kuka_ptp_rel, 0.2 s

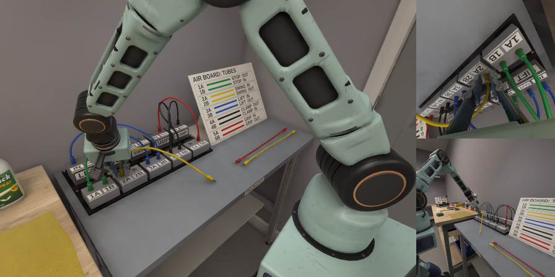R joints -39 36 -15 104 -29 32 87, 567 150 72, 36 -26 -89, 59 81 0, 20. Torso joints 368. Base. Camera 42 395 518, 53 -67 -52, -77 -64 4

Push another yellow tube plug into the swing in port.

PTP_REL {A1 1.94, A2 -5.82, A3 2.49, A4 4.36, A5 1.01, A6 0.50, A7 -5.28}
